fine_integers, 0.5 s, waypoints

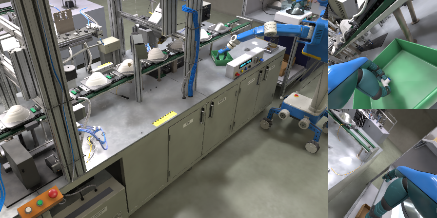R 421 -295 323, 0 0 -100, 100 0 0, 96, tips 15 -12 123, 21 106 124, 4 106 125. L 646 570 20, 0 0 -100, -62 -78 0, 21, tips 15 -28 124, 21 -60 125, 3 -68 126. Base. Camera -740 2667 1281, 57 -56 -59, -70 -71 0
42067,-29526,32307,-22202,-22214,36,9600,1505,-1195,12310,2120,10565,12425,405,10618,12530,64621,57014,2024,-29622,10341,-10,2117,1536,-2772,12375,2132,-6011,12461,319,-6768,12558,0,0,0

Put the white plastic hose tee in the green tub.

42059,-29527,32307,-22198,-22208,23,9600,1501,-1190,12311,2123,10560,12426,403,10614,12531,64641,56798,2078,-29619,10335,-22,675,1575,-4982,11664,2071,-5055,12141,411,-5479,12059,3,6,-4
